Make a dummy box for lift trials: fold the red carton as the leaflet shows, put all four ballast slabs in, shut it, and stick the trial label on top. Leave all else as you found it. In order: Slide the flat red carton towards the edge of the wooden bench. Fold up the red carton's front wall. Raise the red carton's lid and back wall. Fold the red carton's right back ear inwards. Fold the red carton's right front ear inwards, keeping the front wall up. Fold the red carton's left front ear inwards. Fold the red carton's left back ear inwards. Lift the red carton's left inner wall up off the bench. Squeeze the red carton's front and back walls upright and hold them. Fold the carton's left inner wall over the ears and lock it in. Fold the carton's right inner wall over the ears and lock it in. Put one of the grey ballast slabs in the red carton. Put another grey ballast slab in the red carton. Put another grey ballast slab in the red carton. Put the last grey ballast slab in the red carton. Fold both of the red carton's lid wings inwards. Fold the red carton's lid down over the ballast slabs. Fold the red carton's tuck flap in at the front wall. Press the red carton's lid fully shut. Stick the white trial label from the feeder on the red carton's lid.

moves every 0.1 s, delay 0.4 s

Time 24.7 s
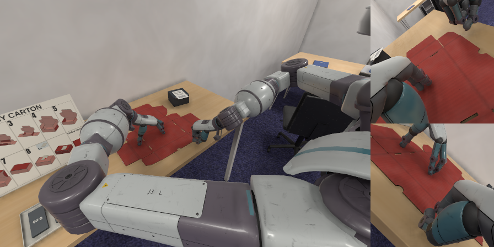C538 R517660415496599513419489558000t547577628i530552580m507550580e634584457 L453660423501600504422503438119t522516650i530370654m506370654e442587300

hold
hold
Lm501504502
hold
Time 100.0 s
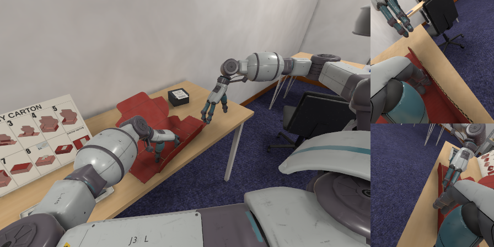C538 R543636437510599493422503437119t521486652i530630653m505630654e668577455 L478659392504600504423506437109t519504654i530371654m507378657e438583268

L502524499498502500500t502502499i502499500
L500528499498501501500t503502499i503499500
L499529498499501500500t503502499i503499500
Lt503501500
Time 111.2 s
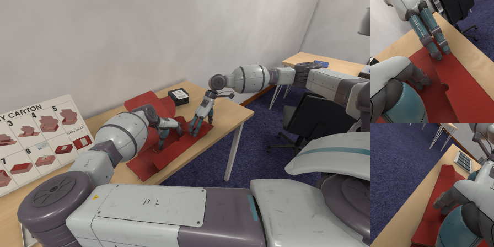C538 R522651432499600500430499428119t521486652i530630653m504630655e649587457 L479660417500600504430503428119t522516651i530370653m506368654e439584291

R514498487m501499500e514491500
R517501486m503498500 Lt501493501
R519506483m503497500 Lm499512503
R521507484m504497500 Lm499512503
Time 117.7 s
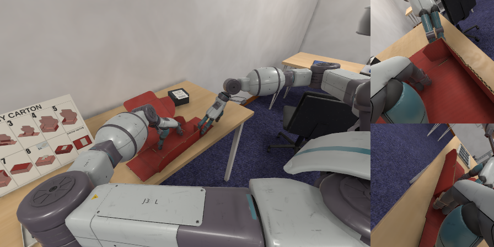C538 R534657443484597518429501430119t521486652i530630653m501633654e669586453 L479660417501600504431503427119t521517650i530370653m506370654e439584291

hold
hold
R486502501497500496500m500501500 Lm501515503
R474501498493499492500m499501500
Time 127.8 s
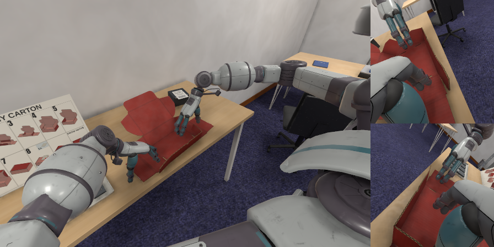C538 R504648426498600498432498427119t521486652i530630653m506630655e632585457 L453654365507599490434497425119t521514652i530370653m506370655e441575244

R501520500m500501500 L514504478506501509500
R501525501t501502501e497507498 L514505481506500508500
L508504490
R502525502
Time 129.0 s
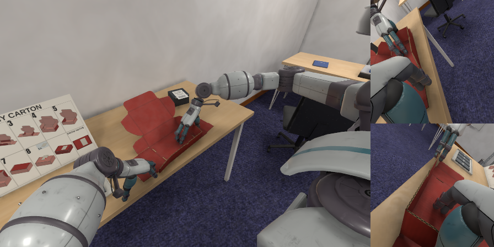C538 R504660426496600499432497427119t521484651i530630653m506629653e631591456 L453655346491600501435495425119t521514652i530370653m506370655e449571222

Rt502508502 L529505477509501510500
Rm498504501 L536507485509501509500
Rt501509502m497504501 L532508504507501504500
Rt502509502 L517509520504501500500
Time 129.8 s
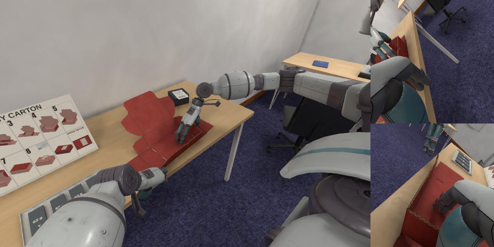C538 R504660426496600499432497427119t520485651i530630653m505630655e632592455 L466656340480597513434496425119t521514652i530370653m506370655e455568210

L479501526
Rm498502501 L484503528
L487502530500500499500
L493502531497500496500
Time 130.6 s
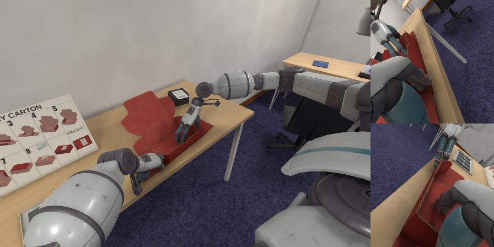C538 R504660426496600499432497427119t521485650i530630653m506631654e631591456 L460658360481597515434499425119t521514652i530370653m506371655e446573228

Rm499502502 L515499525490500489500m500499500
L515501518492500491500
L512502512494500493500m500501500
Rm498501501 L509502507497500496500i501498499
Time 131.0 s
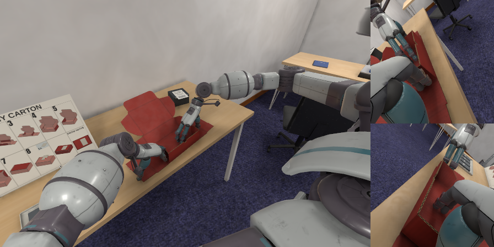C538 R504660426497600499432497426119t521485650i530630653m506631654e631591456 L462657371493600504434499425119t521514652i530371654m506370654e441576244

L507502505498500497500
L504502503i501498499
L503503501
Rm498501502 Li501493498m500500501
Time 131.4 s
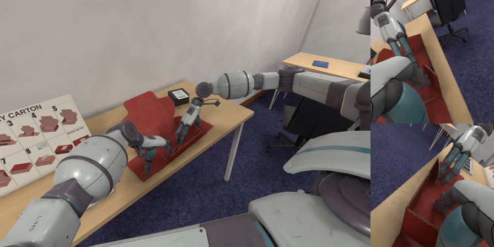C538 R504660427497600499432497427119t522485651i530630653m506631654e631591456 L469656378505600494434498425119t521514652i530371654m506369654e439578256

L500503501
L498503502i501492497
L496503503i501494498
L492503502
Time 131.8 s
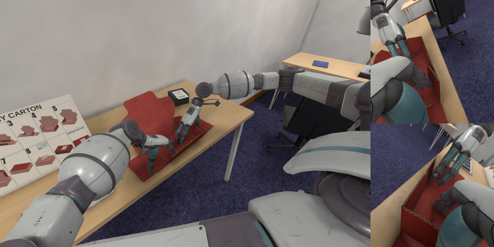C538 R504660426497600499432497426119t522485650i530630653m506631654e631591456 L473656378508599491434499425119t521514652i529375655m506370654e439578257

L488502501
L485502498
Rm498500502 L483503496i501500500
L481503492i501502501
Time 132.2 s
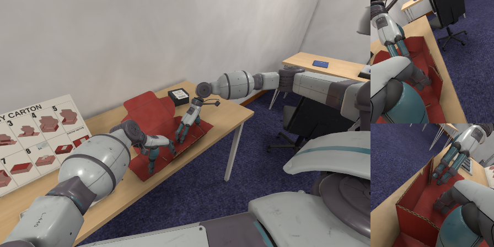C538 R504660426497600499432497426119t522485650i530630653m506631654e631591455 L473656378508599491434499425119t521514652i530370654m506370655e439579257

L479503489e501494490
L477503485i500503501
L475502481
L468500478499500501500i499502501
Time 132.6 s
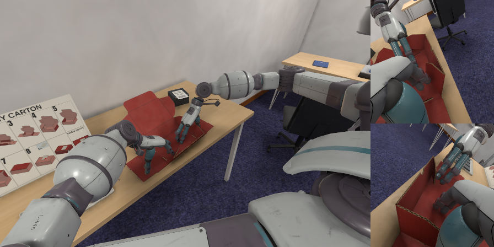C538 R504660426496600499432497426119t522485650i530630653m506631654e631591455 L468656377508599491434499425119t521514652i530366652m506370655e439579256

L459497476498500501500
L452494475497500501500
Rm498500501 L453494476497500501500e503493487
L468497485e501492494
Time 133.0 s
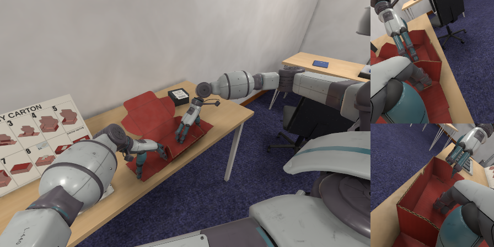C538 R504660426496600499432497426119t522485650i530630653m506631655e631591456 L460656370508599492434499425119t521514652i531369653m506370655e440577250

Rt501507501 Le500496499
hold
Rt501507502
hold
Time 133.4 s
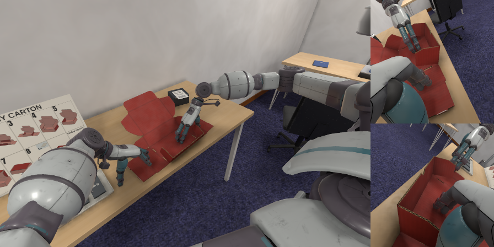C538 R504660426496600499432497426119t521485650i530630653m506631655e631591456 L445653361507599490434497425119t521514652i530372654m506370655e441575243

Rm499499502
L497503503
L496504504
Rm499501502 L495504504
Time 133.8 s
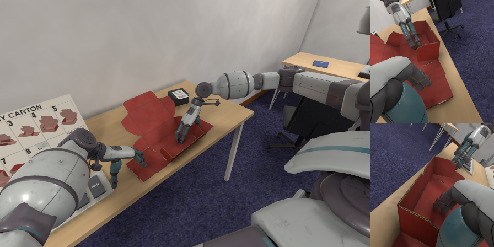C538 R504660426497600499432497426119t521485650i530630653m506631654e631591455 L440652358506599489434495425119t521514652i530372654m506370655e441574242

hold
L497503503
hold
hold
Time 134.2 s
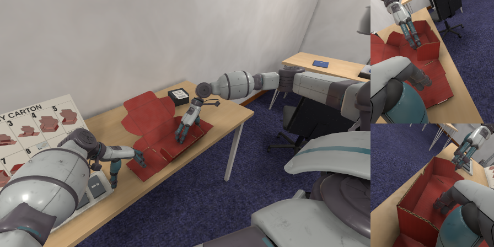C538 R504660426496600499432497427119t521484650i530630653m506630654e631591455 L440653358506599489434495425119t521514652i530372654m506370655e441574243

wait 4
Rm499501503
hold
hold
Rt501506501
hold
Rm498501501
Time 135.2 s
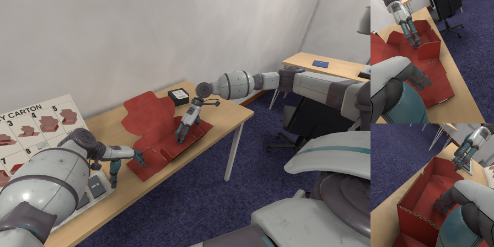C538 R504660426496600499432497427119t521485651i530630653m506630655e631591455 L439653359506599489434495425119t521514652i530372654m506370655e441574243

Rm498500501
hold
Rm498500501
Rm498500501
hold
hold
Rm498499501
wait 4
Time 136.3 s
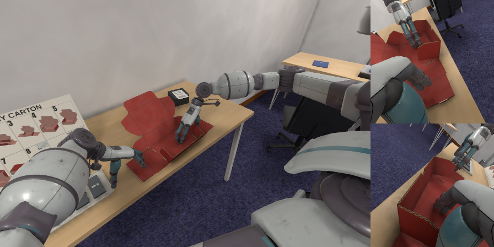C538 R504660426497600499432497427119t521485651i530630653m506631654e631591455 L439653359506599489434495425119t521514652i530372654m506370655e441574243

hold
hold
hold
Rm499498502
hold
hold
hold
Rm499498503
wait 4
Rm498498502
hold
hold
hold
Rm498497502
hold
hold
Rm499497502
hold
hold
L481504517501494502500
L465504532502488504500
L456505541502486504500e493502529
L456506542503486504500
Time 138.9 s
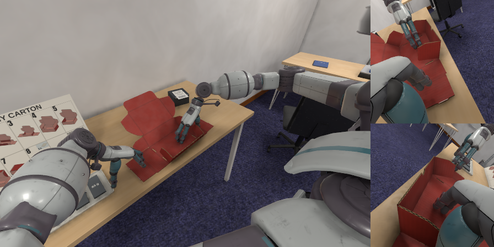C538 R504660426496600499432497426119t521485651i530630653m506631655e631591455 L439653359506599489434495425119t521514652i530372654m506370655e441574243

L458505542503486505500
L464505541503486505500
L484508538502491504500
L504511532e498501519
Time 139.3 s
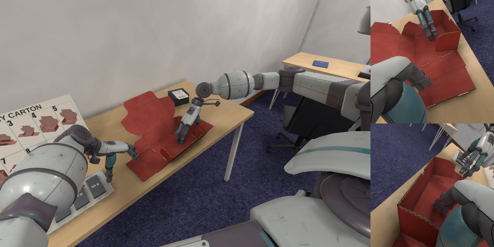C538 R504660426496600499432497427119t521485651i530630653m506631655e631591455 L429653369503600491444494417119t521514652i530372654m506370655e440575250

Rm498497501 L518511519502502501500
L522509506502505500500
L523508493502509500500
L523506488502512499500
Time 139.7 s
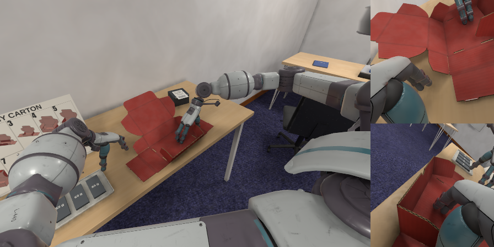C538 R504660426496600499432497427119t522485651i530630653m506631655e631591455 L417654383500600495459495409119t521514652i530372654m506370655e438578262

Rm499497503 L524505489501513499500i501498499
Rt501507501 L526505494500513499500
L526504504500511499500i501497499e499498505
L526504512499509499500i501494498
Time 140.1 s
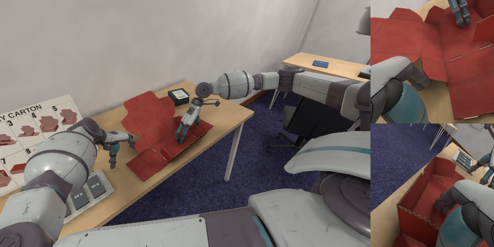C538 R504660426497600499432497426119t521485651i530630653m506631654e631591456 L425657388498600497456496410119t521514652i529372654m506370655e438578262

L525503519499506499500
L524503523499504499500i500496498
Rt501507501 L522504525i500499500m501496499
Rm499497502 L517503525m501495498
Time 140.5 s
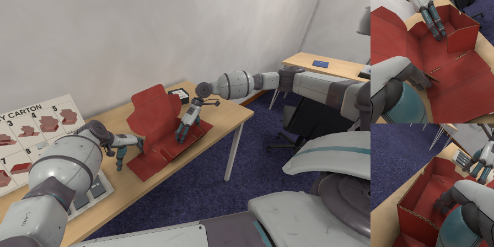C538 R504660426497600499432497426119t521485651i530630653m506631654e631591456 L435658384498600499441498420119t521514652i530375655m506370655e438579260

L512503521500501500500m500495498
L506503516m500496499
L501503511e499498509
L497503508m499498500
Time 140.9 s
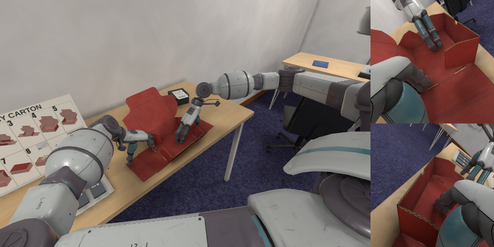C538 R504660426496600499432497427119t521484650i530630653m506630654e631591455 L447658391499600499434499425119t521514652i530372654m506373655e438580266

Rm499496503 L495503507
L495503507m497498500
hold
L497504503m496497500
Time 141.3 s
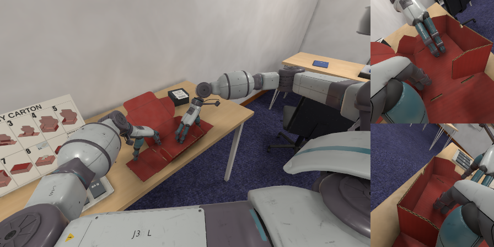C538 R504660426497600499432497427119t521484650i530630653m506631654e631591456 L452658397499600499434498425119t521514652i530370653m507369654e438581272

L498504501m495497500
L498504499
L495504496
L491504492
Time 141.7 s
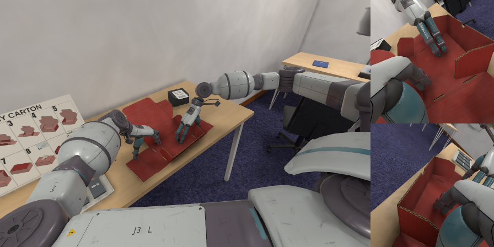C538 R504660426496600499432497427119t521484650i530630653m506631655e631591456 L451658398499600499433499426119t521514652i530370653m508371654e438580273

L487503487
L485503484
L483503482m500501500
Rm498496502 L481503480499499500500e501495482
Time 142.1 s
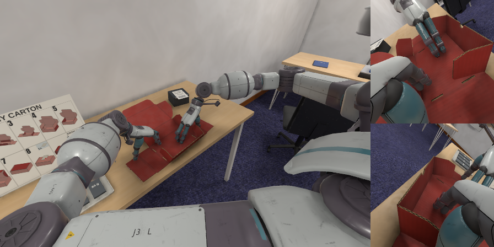C538 R504660426496600499432497427119t521484650i530630653m506631655e631591456 L451658397499600499433499426119t521514652i530370653m505368654e438580272

L479501477498498501500m501502500e502493478
L478497472498496502500e503491472
L478491464497493505500m502501500e504485465
L478486457495490507500
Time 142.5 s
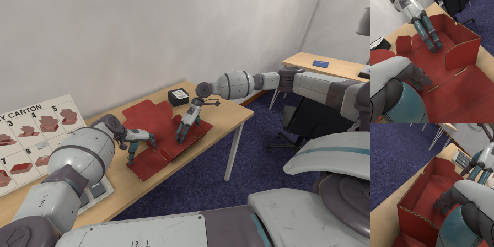C538 R504660426496600499432497427119t521484650i530630653m506631655e631591456 L447658391499600500433499425119t521514652i530370653m504367654e438580265

L478482455494488509500
L480484457494488508500
L486491474496492505500
Rm499496501 L493499491
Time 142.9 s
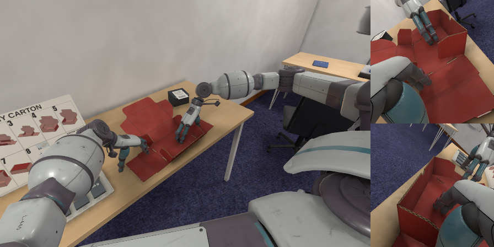C538 R504660426496600499432497426119t522484650i530630653m506630655e631591455 L438655378495600497438495422119t521514652i530370653m505369654e439576254

hold
hold
hold
Rt502507502m499495503
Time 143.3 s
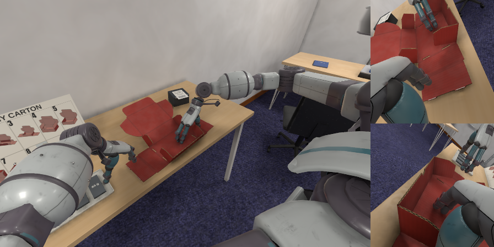C538 R504660426496600499432497426119t521484650i530630653m505630655e631591455 L430648361485598490452483414119t521514652i530370653m506369654e442571238

hold
hold
hold
hold
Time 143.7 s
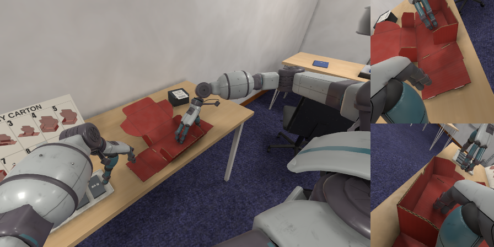C538 R504660426497600499432497426119t521484650i530630653m506631653e631591456 L430648361485598489452483414119t521514652i530370653m506369654e442571238

Rm499497503
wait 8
Rm499497502
hold
hold
Rt502507501m499498502
hold
hold
hold
hold
hold
Lt513493503i500494498m500498500
Lt551463500i502479490m500488498
Lt573425481i505463477m500469493
Rm499497503 Lt559396456i506464474m500452479
Rt503507502 Lt508392441i506471474m500456475
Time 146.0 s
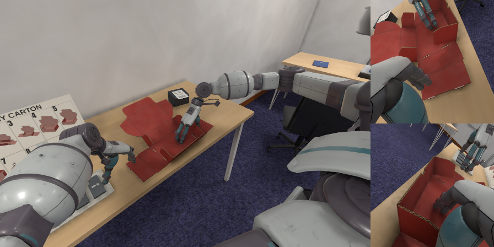C538 R504660426496600499432497426119t522484650i530630653m506631654e631591456 L430648361485598489452483414119t521514652i530370653m506369654e442571238

Li503486485m500478484
Lt478466480i501497497m500490490
Lt488492498i499519516m500502502
Lt497509511i496572527m500540523
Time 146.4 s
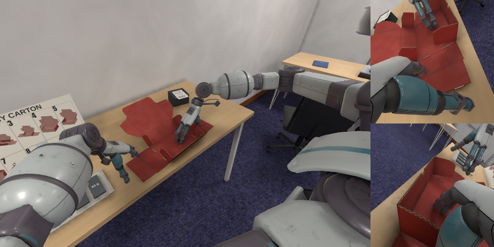C538 R504660426496600499432497426119t522484650i530630653m506631654e631591456 L430648361485598489452483414100t584466646i533343639m506348651e442571238

Rm498498501 Lt492522522i494614494m501609515
Lt480535527i494601446m502630462
Lt470534522i501555438m502591428
Lt478522511i500512462m501532437
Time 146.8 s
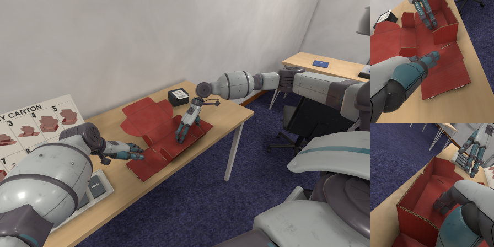C538 R504659426496600499432496426119t522484650i530630653m506630655e631591455 L430648361485598489452483414035t580376594i537327625m506314629e442571238

Lt486511504
Lt496505502i499499494m500500493
Lt498502500i500498496
L497513502t499502500i500499496
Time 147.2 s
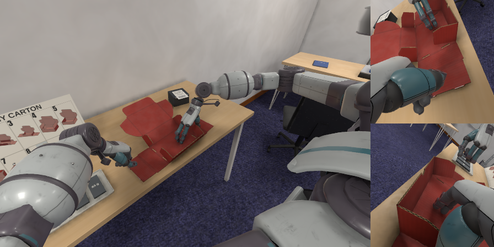C538 R504660426496600499433497426119t522484650i530630653m506630654e631591455 L430648361485598489452483414000t560407622i532448594m507448608e442571238

Rt503507501 L497531502
L498544502
L498544503e498508508
L498533503
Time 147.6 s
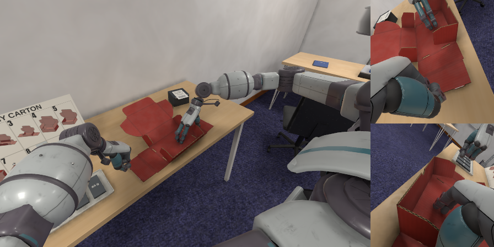C538 R504660426496600499433497426119t522484650i530630653m506630654e631591455 L430648361485598489452483414000t548419627i530448583m508450581e442571238

Rm499497503 L498520502
L498511501
Lt498499500
hold
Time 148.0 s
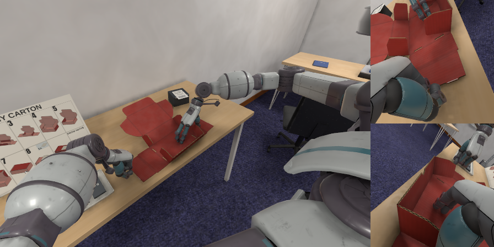C538 R504660426497600499433497426119t522484650i530630653m506631654e631591456 L430660361485598488452483414000t548421627i530447581m508450581e442574241

Lt498499501
Lt497499501
hold
L499505503
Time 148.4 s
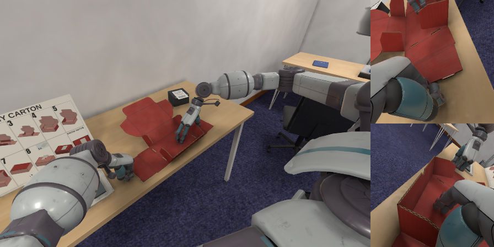C538 R504660426496600499433497426119t522485650i530630653m506631655e631591456 L430666361485598489452483414000t548420625i530447581m508450581e442575241

L501505506t497499502i500500499
L504505509
L505505510
L505505510t497499501
Rm499496502 L504505509i500500499
L504504509
